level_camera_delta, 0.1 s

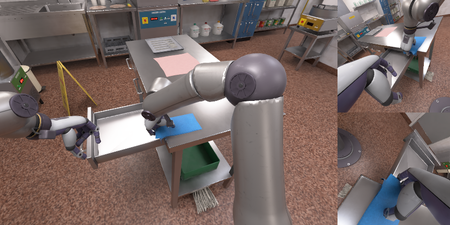R -19 555 478, 48 81 33, -86 52 -2, 35, tips 16 11 137, 26 90 138, 5 36 98, -11 31 88. L -254 441 305, 21 97 -12, -26 -7 -96, 24, tips 16 -20 137, 25 -83 138, 5 -36 98, -11 -31 88. Camera 1449, 0 69 73, 100 0 0

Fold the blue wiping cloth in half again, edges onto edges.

R502503501500500500499t501501500i500500500m500499500r500500500 L500500500500500500499t500500500i500500500m500500500r500500500
